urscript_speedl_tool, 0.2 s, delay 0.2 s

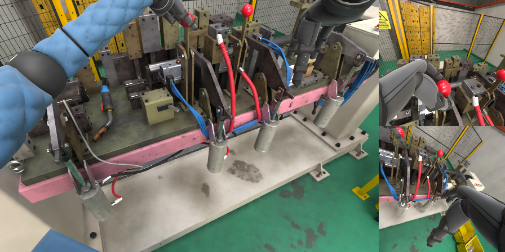R 220 196 383, 0 100 0, 34 0 94, 96, tips 17 -13 122, 29 106 123, 6 107 125, -18 107 121. L -9 209 692, 59 74 34, 43 7 -90, 36, tips 19 -6 123, 25 -60 126, 6 -56 124, -13 -40 60. Camera 553, 0 70 72, 100 0 0

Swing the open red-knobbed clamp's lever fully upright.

speedl(in_tool([-0.005, -0.017, -0.005, -0.01, 0.00, 0.01]), a=5) # right
rq_move(0) # right
set_thumb([0.000, 0.000, 0.000]) # right
set_index([0.000, 0.000, 0.000]) # right
set_middle([0.000, 0.000, 0.000]) # right
set_ring([0.000, 0.000, 0.000]) # right
speedl(in_tool([0.006, 0.034, -0.175, 0.00, 0.01, 0.00]), a=5) # left
rq_move(108) # left
set_thumb([-0.006, -0.010, 0.000]) # left
set_index([0.007, -0.085, -0.004]) # left
set_middle([0.000, -0.074, -0.002]) # left
set_ring([0.000, 0.000, 0.017]) # left
